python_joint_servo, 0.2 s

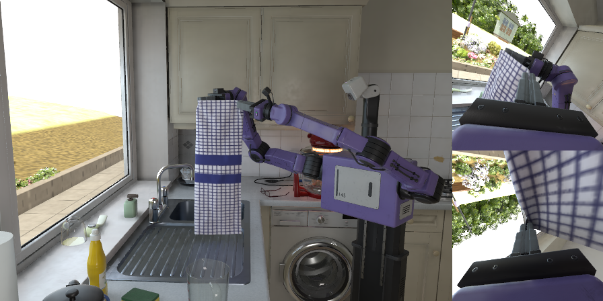R joints 111 78 124 92 -84 -70 32, 543 -484 599, 100 1 -6, -1 100 -1, 2. L joints 121 -14 101 57 -66 -9 -157, 441 -353 585, 22 -96 17, -94 -16 31, 3. Torso joints 778. Camera 1502 754 634, -66 -74 -15, -75 66 0
right.servo_j([1.942, 1.359, 2.156, 1.601, -1.468, -1.223, 0.566])
right.gripper.move(0.002)
left.servo_j([2.108, -0.238, 1.757, 1.002, -1.149, -0.161, -2.740])
left.gripper.move(0.003)
torso.move(0.778)

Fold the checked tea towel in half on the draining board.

right.servo_j([1.942, 1.358, 2.154, 1.604, -1.472, -1.222, 0.571])
left.servo_j([2.149, -0.227, 1.732, 1.012, -1.222, -0.188, -2.819])
left.gripper.move(0.001)
